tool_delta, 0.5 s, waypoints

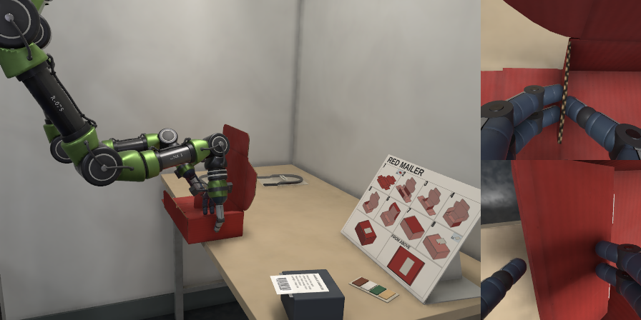R -77 488 1211, -13 94 31, -37 -34 87, 65, tips 0 -42 146, 12 40 146, -12 40 146. L -133 488 1456, 49 86 15, 30 -1 -95, 0, tips 0 9 144, 12 -5 145, -12 -5 146. Base. Camera 553, 0 24 97, 100 -2 0

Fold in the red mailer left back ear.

R500498507507500500499t500500500i500500501m500500501 L500500500500500500500t500474485i500520488m500525485
